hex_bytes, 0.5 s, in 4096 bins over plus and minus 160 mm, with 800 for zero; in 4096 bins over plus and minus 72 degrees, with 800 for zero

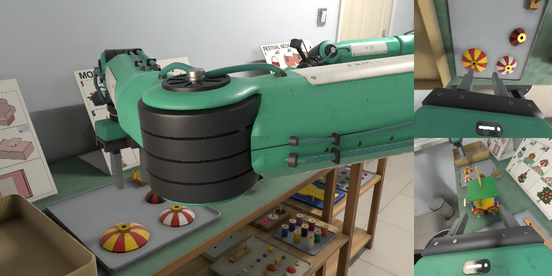R 197 254 1020, -69 54 -49, -58 0 81, 75. L -144 314 658, 0 100 1, 81 0 59, 43. Base. Camera 436, 0 33 94, 100 0 0

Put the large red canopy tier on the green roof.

8008008008008008005277956A6AB37FE7FE8039F9800800800
